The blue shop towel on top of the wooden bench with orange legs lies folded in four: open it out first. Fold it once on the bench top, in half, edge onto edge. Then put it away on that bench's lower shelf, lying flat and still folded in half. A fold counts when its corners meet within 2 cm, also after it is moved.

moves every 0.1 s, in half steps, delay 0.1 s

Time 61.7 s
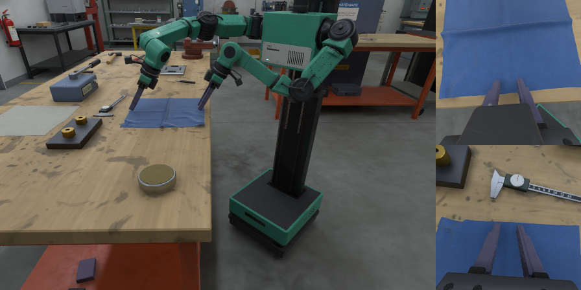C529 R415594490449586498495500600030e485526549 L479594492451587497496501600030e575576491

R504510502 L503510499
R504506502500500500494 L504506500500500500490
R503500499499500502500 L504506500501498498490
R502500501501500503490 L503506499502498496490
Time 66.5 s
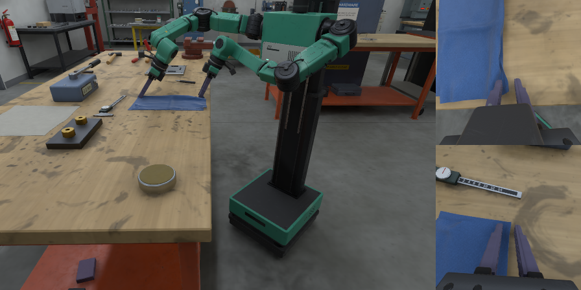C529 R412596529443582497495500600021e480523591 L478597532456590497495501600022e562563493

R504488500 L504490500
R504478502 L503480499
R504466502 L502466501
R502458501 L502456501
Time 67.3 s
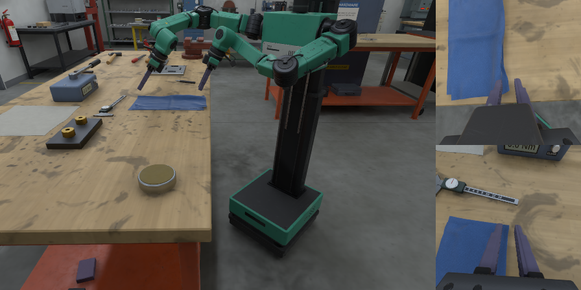C529 R413587530443582497495500600022e481521593 L478588533456590497495501600022e559557491

hold
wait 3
R503498499
hold
hold
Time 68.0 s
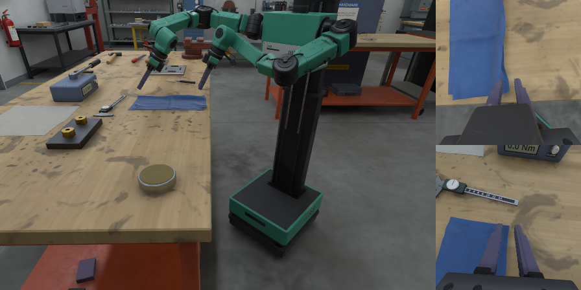C529 R412587530443582497495500600022e481521593 L478587533456590497495501600022e559557491

hold
R503504499500500500504 L503506499500500500504
R503512497 L503516497
R503524497 L504526495
R503532499 L502530494
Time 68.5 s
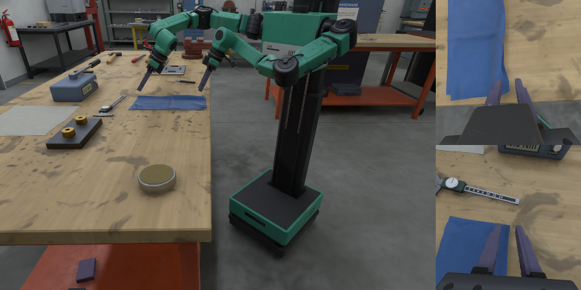C529 R412589529443582497495500600026e480521592 L478590532457590497495501600026e560558491

R503530499 L502528496
R503522499 L503524497
R504516500 L504518500
R504512500 L504512500
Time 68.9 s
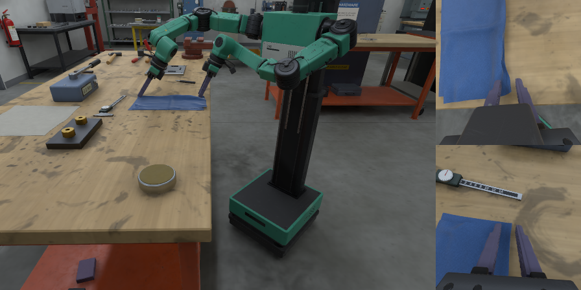C529 R412595529443582497495500600026e480523591 L478596532457590497495501600026e561560491

R504508502 L503508499
R502504501499500502494 L503506499500500500494
hold
R502500501501500503493 L503506499501500498488
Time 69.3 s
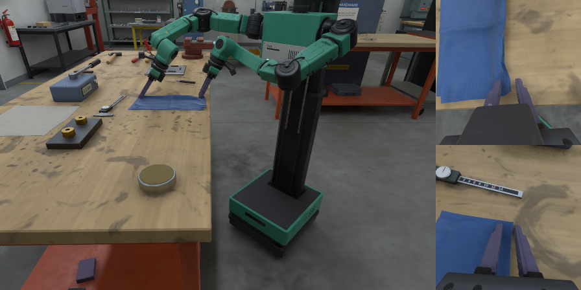C529 R412597529443582496495501600020e480523590 L478597532456590497495501600026e562561490

R502500501501500503500 L503506499500500496500
R503500499500500504493 L502506501500500494493
R502500501500500504493 L502506501502500494493
R502500501499500502497 L502506501502500496497
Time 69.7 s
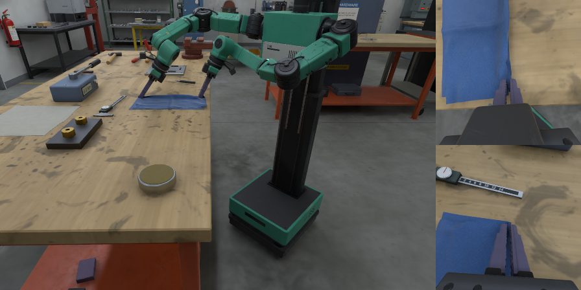C529 R413597529440580497495500600005e480523590 L478597532458591497495501600006e561560491

R500500500499500502500 L502506501500500496500
L502506501500500496500
R502500501500500504500 L503506499502500496500
L503506499502500496500
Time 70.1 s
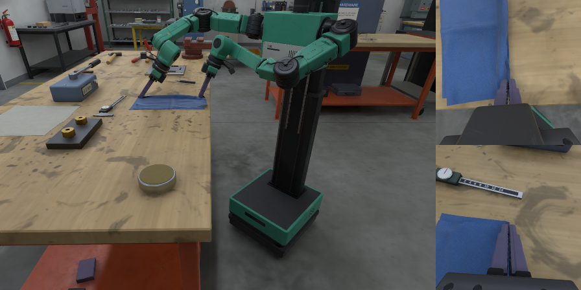C529 R412597529439579496495500600002e480523591 L478597532460592497495501600003e560560492

hold
R500500500
hold
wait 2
R503488499 L503494499
